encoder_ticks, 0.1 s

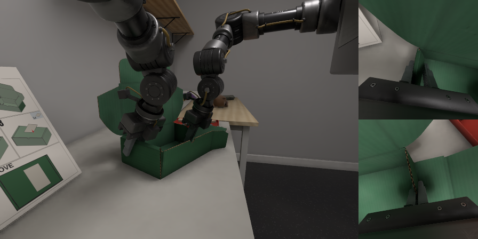R joints 90 2 -124 98 -62 -28 16, 526 -74 822, 39 -6 -92, -15 -99 0, 2. L joints 84 24 -111 100 -54 -37 -31, 592 148 847, 51 -7 -86, -17 -98 -3, 24. Torso joints 756. Base. Camera 226 538 1052, 47 -85 -22, -87 -49 1
3067,2070,637,3169,1339,1732,2226,2,3002,2319,785,3184,1438,1624,1696,24,756,0,0,2048

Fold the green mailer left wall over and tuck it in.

3066,2069,637,3165,1340,1734,2224,0,2999,2312,781,3176,1433,1623,1698,20,755,0,0,2048
